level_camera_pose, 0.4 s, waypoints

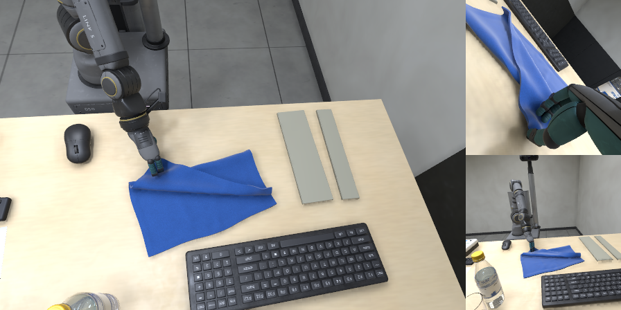R -144 672 303, 2 100 -7, 38 -7 -92, 22, tips 13 22 104, 18 56 105, 3 55 105. Camera 1537, 7 89 45, 100 -7 0
R464668326502600493538493408022t500500500i500500500m500500500

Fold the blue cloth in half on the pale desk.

R464668324502600494537494407008t500506500i500493500m500491500
